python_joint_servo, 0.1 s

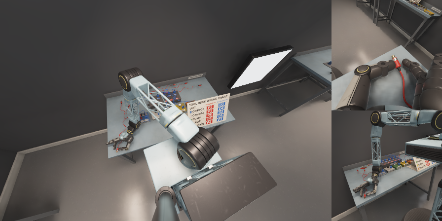R joints -18 79 13 105 77 48 -106, 370 461 859, -50 72 -48, 73 65 22, 20, tips 0 10 161, 30 124 158, 0 54 179, -30 126 155. Torso joints 753. Camera 4 176 1890, 49 -21 -85, -40 -92 0
arm.servo_j([-0.314, 1.384, 0.221, 1.832, 1.347, 0.842, -1.851])
arm.gripper.move(0.020)
arm.move_thumb(0.000, 0.010, 0.161)
arm.move_index(0.030, 0.124, 0.158)
arm.move_middle(0.000, 0.054, 0.179)
arm.move_ring(-0.030, 0.126, 0.155)
torso.move(0.753)

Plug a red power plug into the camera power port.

arm.servo_j([-0.314, 1.388, 0.221, 1.828, 1.346, 0.842, -1.852])
arm.gripper.move(0.021)
arm.move_index(0.030, 0.128, 0.154)
arm.move_middle(0.000, 0.055, 0.179)
